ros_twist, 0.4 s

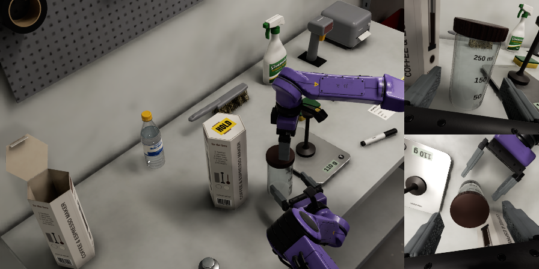R 613 -153 1095, 1 0 -100, -50 87 -1, 94. L 587 -134 958, 95 -31 -9, -31 -95 0, 94. Camera -68 715 2164, 56 -47 -68, -69 -72 -8

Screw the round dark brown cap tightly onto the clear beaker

right_twist: {linear: {x: -0.055, y: -0.009, z: 0.052}, angular: {x: 0.00, y: 0.00, z: 0.00}}
right_gripper: {position: 0.094}
left_twist: {linear: {x: -0.063, y: 0.021, z: 0.021}, angular: {x: 0.00, y: 0.00, z: 0.00}}
left_gripper: {position: 0.094}
